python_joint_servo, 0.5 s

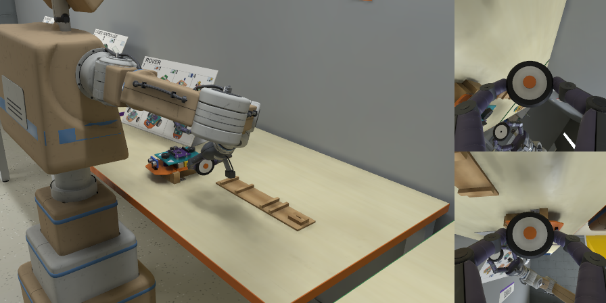R joints 81 83 -98 129 -37 17 -35, 295 -236 106, 12 73 -67, -99 17 0, 52, tips 0 -35 145, 0 34 146. L joints 73 42 -96 109 -8 -13 -75, 470 40 120, 46 -78 -43, 64 -4 77, 52, tips 0 34 145, 0 -35 146. Torso joints 425. Base. Camera -369 -1156 613, 58 72 -38, 78 -63 1
right.servo_j([1.419, 1.457, -1.703, 2.243, -0.653, 0.292, -0.616])
right.gripper.move(0.052)
right.move_thumb(0.000, -0.035, 0.145)
right.move_index(0.000, 0.034, 0.146)
left.servo_j([1.265, 0.739, -1.681, 1.898, -0.141, -0.231, -1.301])
left.gripper.move(0.052)
left.move_thumb(0.000, 0.034, 0.145)
left.move_index(0.000, -0.035, 0.146)
torso.move(0.425)
base.move(0.000, 0.000, 0.000)

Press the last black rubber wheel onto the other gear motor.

right.servo_j([1.275, 1.299, -1.757, 2.218, -0.423, 0.050, -0.845])
right.gripper.move(0.038)
right.move_thumb(0.000, -0.001, 0.133)
right.move_index(0.000, -0.014, 0.124)
left.servo_j([1.132, 0.821, -1.721, 2.036, -0.017, -0.311, -1.449])
left.gripper.move(0.037)
left.move_thumb(0.000, 0.002, 0.134)
left.move_index(0.000, 0.012, 0.126)
base.move(0.000, 0.000, -0.001)
